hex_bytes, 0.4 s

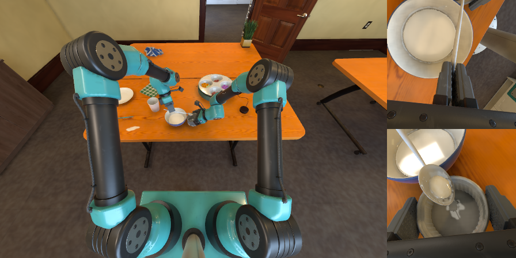R -4 710 582, -78 58 25, 31 0 95, 89. L -137 608 567, 24 94 -26, 29 -32 -90, 6. Camera 750, 0 82 57, 100 0 0

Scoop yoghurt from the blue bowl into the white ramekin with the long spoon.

8008008008008008002798EB86277168A5C4588FFF
